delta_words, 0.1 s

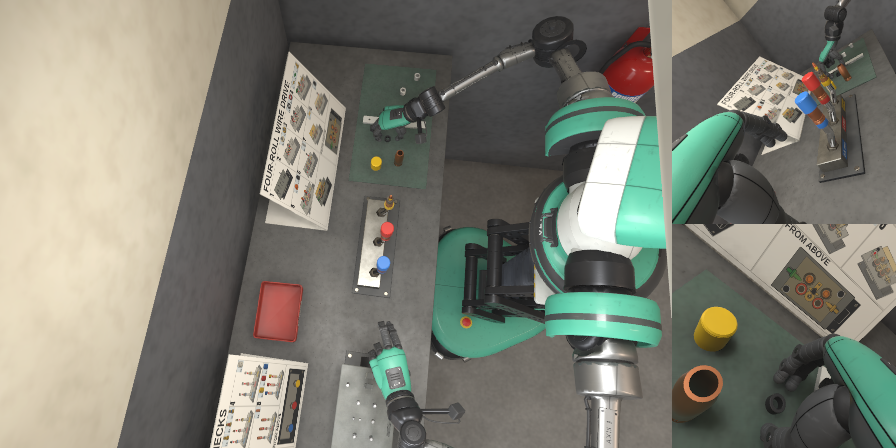R 105 1262 668, 0 100 0, -99 0 13, 40, tips 15 19 124, 24 74 125, 7 74 125, -10 40 66, -21 39 59. L 76 1072 24, -9 92 39, 21 40 -89, 96, tips 15 9 124, 24 -100 125, 6 -103 125, -10 -40 67, -21 -39 60. Base. Camera 1281, -5 96 29, 100 5 0

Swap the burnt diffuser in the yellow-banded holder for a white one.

R right 1 up 20 away 3 open 1t500500500i500500500m500500500r500500500l500500500 L right 1 up 9 away 20 tipnear 1 ccw 3 tipright 1 close 21t500488500i500512500m500512500r500500500l500500500 B500500500
